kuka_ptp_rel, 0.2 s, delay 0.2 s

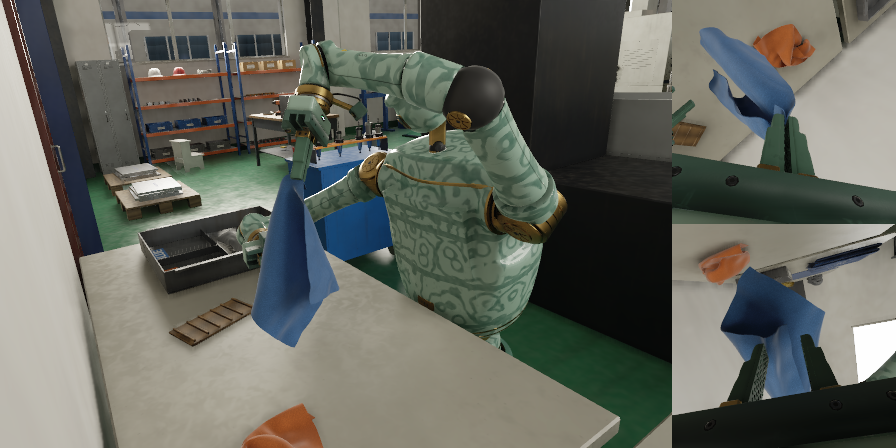R joints 61 48 -49 109 -66 50 108, 512 -60 175, 9 99 -14, -100 9 0, 36. L joints 153 11 -98 82 153 -132 66, 517 69 408, 45 28 -85, 61 59 52, 3. Torso joints 211. Base. Camera 849 753 570, -48 -82 -32, -85 52 -7

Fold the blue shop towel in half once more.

L: PTP_REL {A1 -0.73, A2 0.55, A3 1.35, A4 2.30, A5 -2.24, A6 -1.42, A7 -3.75}
L: GRIP(3.0)
